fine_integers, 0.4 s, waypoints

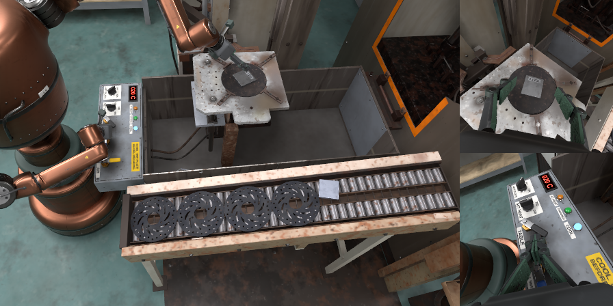R 228 212 746, -42 49 -76, 76 65 0, 0. L 582 679 1053, 22 60 -77, 94 -34 0, 96. Camera 1119 -221 2081, -25 44 -86, 79 60 8
22848,21248,74558,-10401,-22470,-3781,0,58248,67879,105254,-21561,-15152,-7879,9634

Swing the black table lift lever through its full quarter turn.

22986,25951,74553,-10488,-22498,-3874,0,58259,67904,105236,-21566,-15136,-7866,9634
